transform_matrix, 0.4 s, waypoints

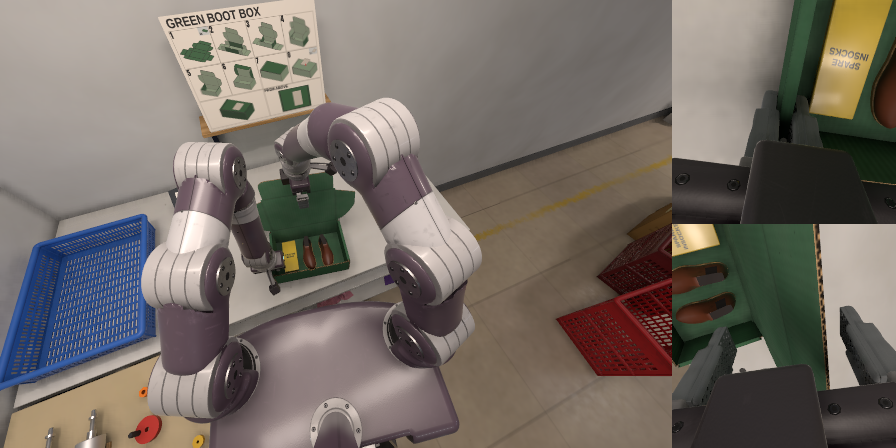R 510 -6 269, 30 0 -95, 95 1 30, 94. L 370 128 60, 25 0 -97, 1 -100 0, 13. Base. Head -11 57. Camera 12 -13 835, 53 -11 -84, -20 -98 0
right matrix: -0.011 0.955 0.298 0.510 1.000 0.010 0.005 -0.006 0.001 0.298 -0.955 0.269; gripper: 0.094
left matrix: 0.969 0.013 0.247 0.370 0.013 -1.000 0.001 0.128 0.247 0.002 -0.969 0.060; gripper: 0.013
base: 0.000 0.000 0.000
head: -0.199 0.999

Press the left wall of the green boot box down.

right matrix: -0.014 0.917 0.398 0.520 1.000 0.013 0.004 -0.009 -0.001 0.398 -0.917 0.240; gripper: 0.025
left matrix: 0.969 0.012 0.247 0.370 0.012 -1.000 0.002 0.128 0.247 0.001 -0.969 0.060; gripper: 0.000
